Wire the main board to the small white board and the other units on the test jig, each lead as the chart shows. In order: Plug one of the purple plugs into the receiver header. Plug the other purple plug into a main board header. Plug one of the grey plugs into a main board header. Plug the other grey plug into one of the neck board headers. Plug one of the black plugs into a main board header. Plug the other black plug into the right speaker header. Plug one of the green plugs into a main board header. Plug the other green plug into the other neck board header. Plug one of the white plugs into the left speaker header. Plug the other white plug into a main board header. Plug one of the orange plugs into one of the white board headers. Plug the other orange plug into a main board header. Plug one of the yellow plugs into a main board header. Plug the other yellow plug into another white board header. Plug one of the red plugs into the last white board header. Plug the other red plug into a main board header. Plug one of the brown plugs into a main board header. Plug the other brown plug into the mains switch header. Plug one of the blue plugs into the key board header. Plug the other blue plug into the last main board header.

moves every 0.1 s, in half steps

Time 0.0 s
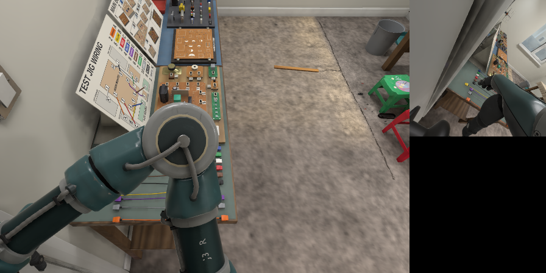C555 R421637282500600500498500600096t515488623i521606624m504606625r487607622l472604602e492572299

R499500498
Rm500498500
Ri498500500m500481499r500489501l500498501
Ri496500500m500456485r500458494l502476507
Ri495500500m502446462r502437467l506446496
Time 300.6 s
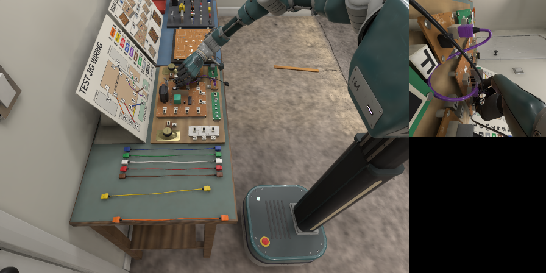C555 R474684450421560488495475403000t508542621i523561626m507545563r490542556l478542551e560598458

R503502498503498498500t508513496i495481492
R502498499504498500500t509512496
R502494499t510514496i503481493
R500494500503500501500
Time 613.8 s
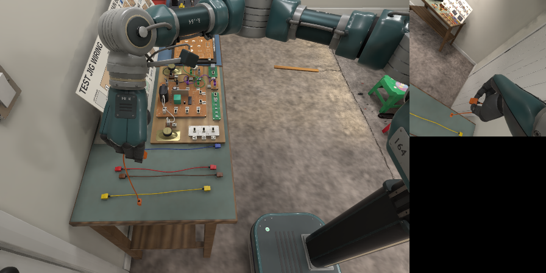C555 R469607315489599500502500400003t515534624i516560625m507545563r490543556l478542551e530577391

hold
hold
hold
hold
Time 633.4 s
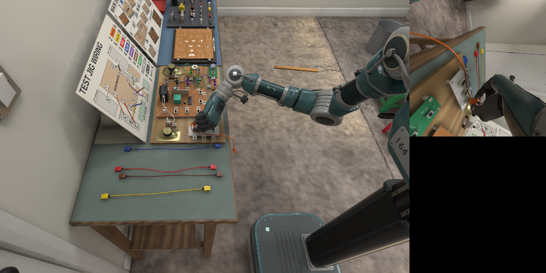C555 R495680388423564499503502400004t516534624i516559625m507545562r490543556l478542551e602647380

R502500499499500498500
R502500499496500498500
R501498497496498498500
R502498499496498498500
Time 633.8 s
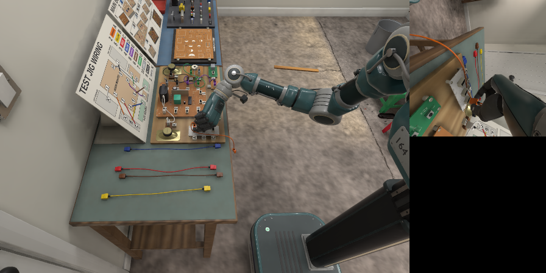C555 R495680388424565497504500400004t516534624i516559625m507545562r490543556l478542551e602647381

R502500499498500497500
R502500499498500497500
hold
hold
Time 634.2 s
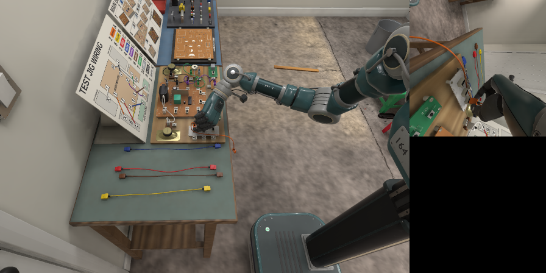C555 R495681388425567496504498400004t516534624i516559625m507545562r490543556l478542551e601647382

hold
hold
R502500499
R502502499
R502502496
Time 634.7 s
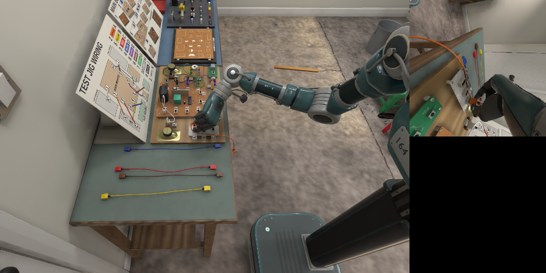C555 R495681388425567496504499400004t516534624i516559625m507545562r490543556l478542551e601647382

R502502496
hold
R502502499
hold
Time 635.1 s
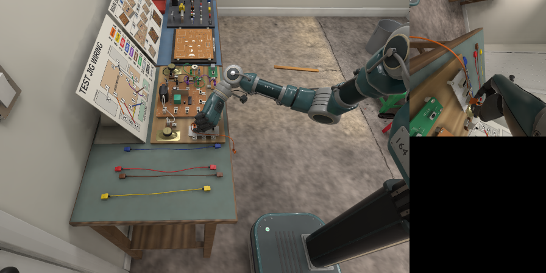C555 R495682388425566496504499400004t515534624i516560625m507545562r490543556l478542551e601647382

R502502499
R502504499
hold
R502498499
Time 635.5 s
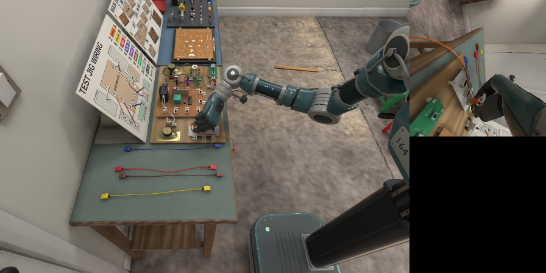C555 R495682388425566496504498400004t515534624i516560625m507545562r490543556l478542551e601647381

hold
hold
hold
hold
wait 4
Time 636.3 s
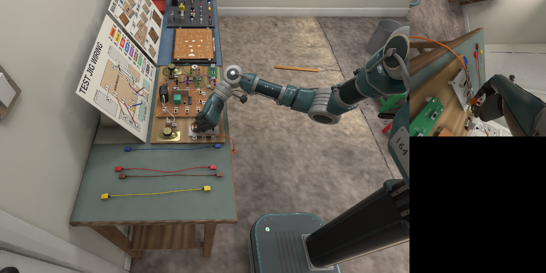C555 R495682388425567496504498400004t515534624i516560625m507545562r490543556l478542551e601647382

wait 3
Rt503515495i503484494
Rt503516495
hold
Rt502516495i502483494
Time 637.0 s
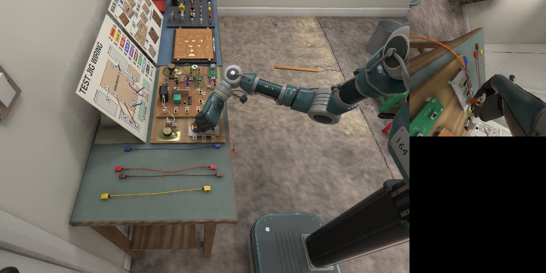C555 R495682388425566496504498400003t516534624i517560625m507545562r490543556l478542551e601647382

hold
hold
hold
R502500499498502501500
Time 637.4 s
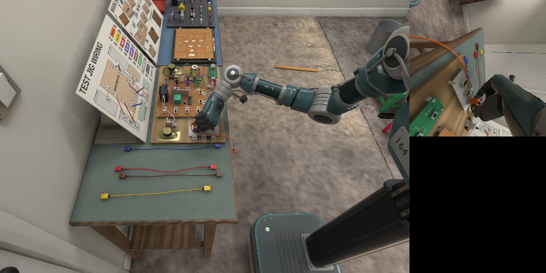C555 R495682388425567496504498400003t516534624i516559625m507545562r490543556l478542551e601647382

R502502499496502500500
R503502498496502500500
R502504499496502500500
R502504499496502500500
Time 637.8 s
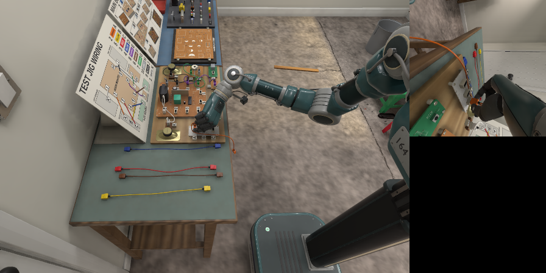C555 R495682388425566495502495400003t515534624i516560625m507545562r490543556l478542551e601647381

R502504499497502499500
R501506497497502499500
R501506497497502499500
R502506499497502499500
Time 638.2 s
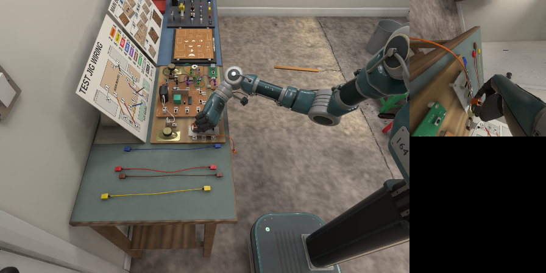C555 R495682388425566495501493400003t514534624i516560625m507545562r490543556l478542551e601647380

R502508499
R502508499497500499500
R502508499
R502510499499500498500
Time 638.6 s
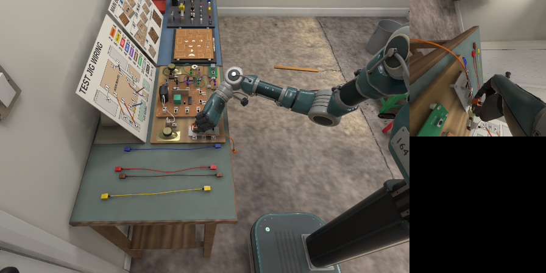C555 R495683388425566494500491400003t514535624i516560625m507545562r490543556l478542551e601647380

R503510498
R503510498499502498500t506515495
R503512498
R503512498499500498500
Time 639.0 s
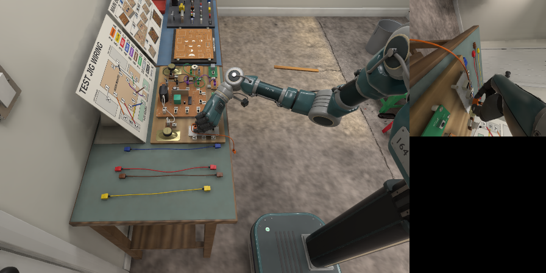C555 R495683388425566494499490401003t514535624i516560625m507545562r490543556l478542551e601648380

R503510498499500498500
hold
hold
hold
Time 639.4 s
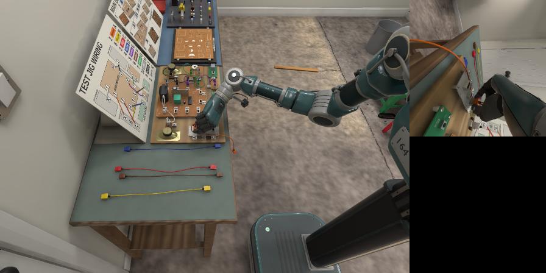C555 R495684388425566494499489401003t513535624i516560625m507545562r490543556l478542551e601648380

hold
hold
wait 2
R503508498502498499500t507515495
R503506498503498498500
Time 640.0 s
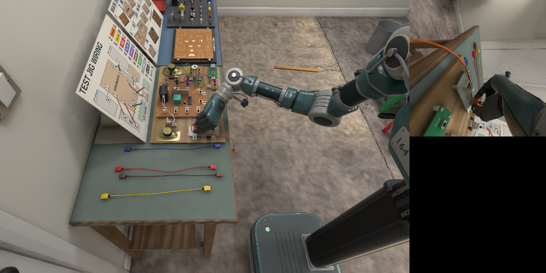C555 R495684388425565494500490401003t513535624i516560625m507545562r490543556l478542551e601648380

R501504497505498497500
R501504497506496499500
R502502499506496499500
R503502498506498499500
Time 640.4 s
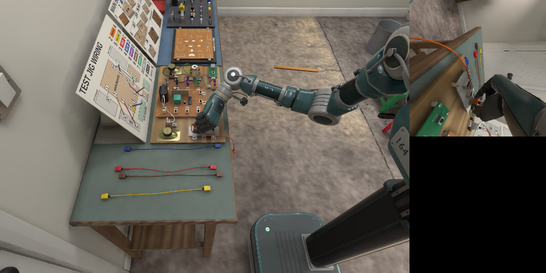C555 R495683388425566495502494400003t515535624i516560625m507545562r490543556l478542551e601647381

R503502498504498500500
R503502498504498500500
hold
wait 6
R502498499
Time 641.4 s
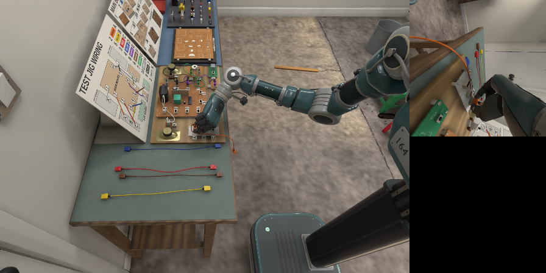C555 R495683388425566496503497400003t515534624i516560625m507545562r490543556l478542551e601647381

R502496499
hold
hold
R503498498
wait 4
Rt502508498i501491497
Rt500501500i500499500
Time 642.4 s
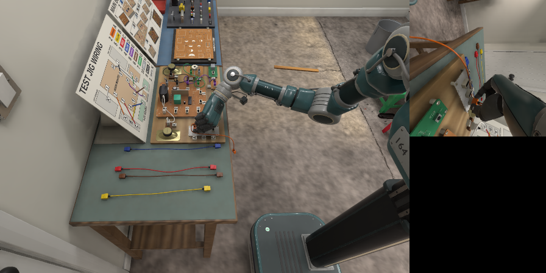C555 R495683388425566496503497400004t516534624i516560625m507545562r490543556l478542551e601647381

Rt500499500i500501500
Rt501499500i500501500
Rt501498500i500502500
Rt501497500i500502500
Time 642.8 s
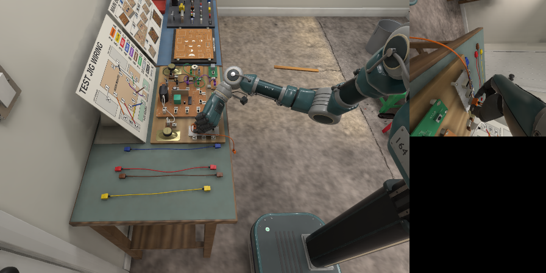C555 R495683388425567496503497400008t517532624i515563626m507545562r490543556l478542551e601647381

Rt500498500
Rm500500502r500499502l500499501
Rt499499500m500497504r500496504l501498505
Rm500499505r500499505l500499503
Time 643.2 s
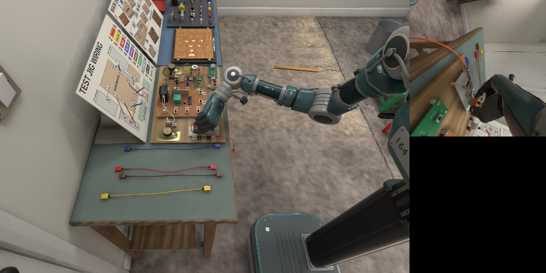C555 R495683388425567496503497400009t516530624i515564626m507544565r490540559l478540554e601647381

Rt499499500m499499507r500499503l501499505
Rm499500506r500501504l501499504
Rt499500500m500501504
Rm500500502r500501503l500499502
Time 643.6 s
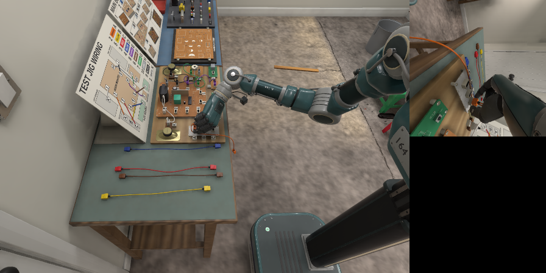C555 R495683388425566496503497400010t515529624i515564626m506544572r490541563l479539558e601647381

Rm500500502r500500502l500500502
R503494498t500498500i500502500m500500502l500500501
R508488498m500500502r500499501
R516482500t500498500r500499501
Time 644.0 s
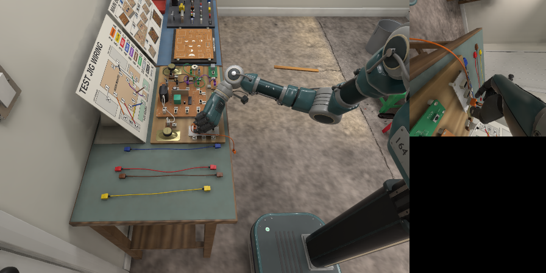C555 R496681388425566496503497400012t515528624i516566626m506544574r490541565l479539559e602647382

R523476500500498500500
R532470503503498501500t500499500i499501500
R538466506503498501500e529496506
R542468506502496499500t500499500i500502500
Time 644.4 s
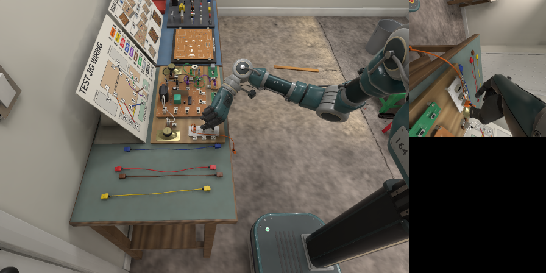C555 R503675389425567495504498400013t515527624i515567626m506543574r490540566l479539559e608646383

R548472507502494499500t500499500
R552476509503494501500t500498500
R552480509501494502500t500499500
R553488508501494502500
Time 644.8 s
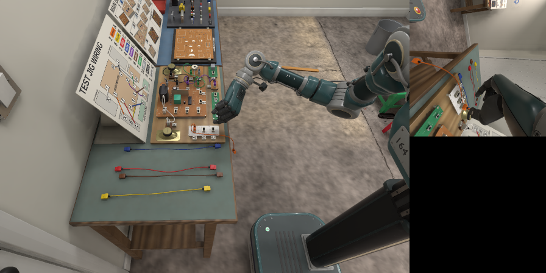C555 R514670391425566493509499400015t515525624i515568626m506543574r490540566l479539559e616644385

R553494508501492502500e536492498
R552502507501492502500t500499500
R552508507501492502500
R553514508501490502500
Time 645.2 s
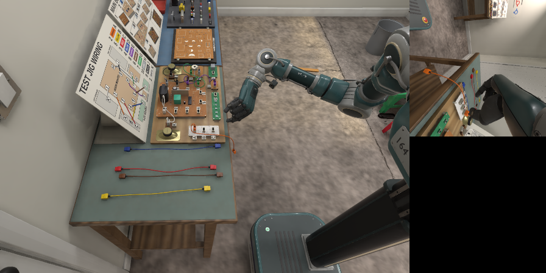C555 R526671393425565489515500401016t515525624i515568626m506543574r490540566l479539559e625642384

R553518508499490503500
R553520508499490503500i499501499
R553518508500490504500
R551520508499490503500i500501500e522494494
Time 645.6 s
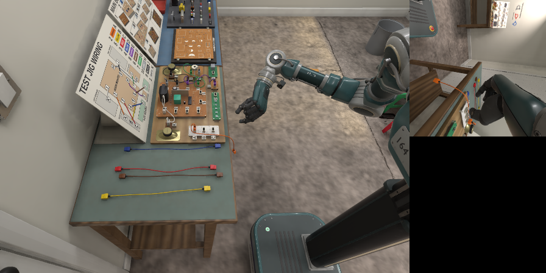C555 R538675395424563483522501403016t515525624i515569625m506543574r490540566l479539559e632640383

R545524506498490501500
R540528505499488498500
R533534502500486496500
R525540499500484493500
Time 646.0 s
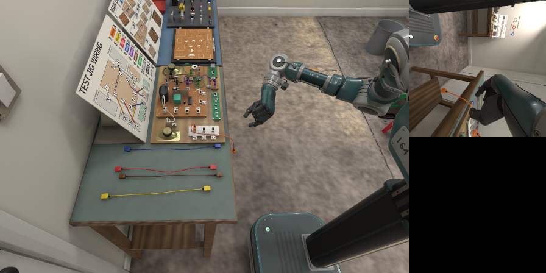C555 R546682396427564475532499405017t515525624i515569626m506543574r490540566l479539559e635638384

R517544497499484491500
R511548496501484490500
R510554494500482488500
R506554494500482488500e462506518
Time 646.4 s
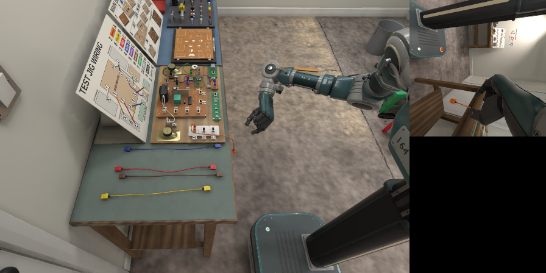C555 R549694395436569466544496410017t515525624i515569626m506543574r490540566l479539559e631638388

R500550493500484488500
R496546489501486490500
R489544485502488492500
R481540483501492495500
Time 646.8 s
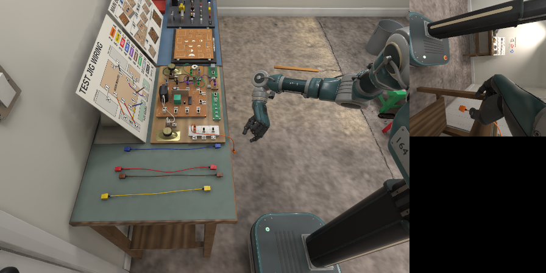C555 R548704392445573460552493415017t515525624i515569626m506543574r490540566l479539559e623639390

R473536481501496497500
R468530481501498497500
R467522482
R473514485
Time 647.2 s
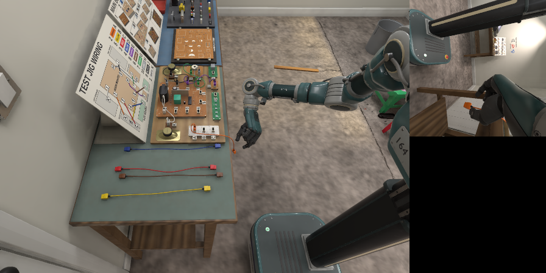C555 R541710389446574459553492416017t515525624i515569626m506543574r490540566l479539559e614642390

R481512488
R491508492
hold
hold
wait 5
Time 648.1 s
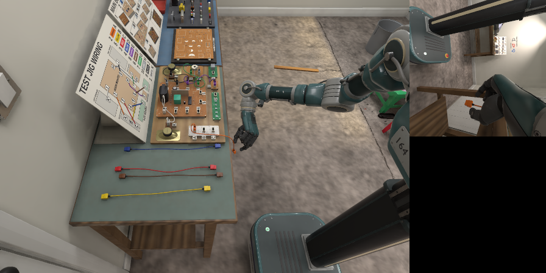C555 R539712387446574459553492416017t515525624i515569626m506543574r490540566l479539559e611642389

R498500497502500499500
R496504493503498498500
R493504492504498495500
R493506492506500494500
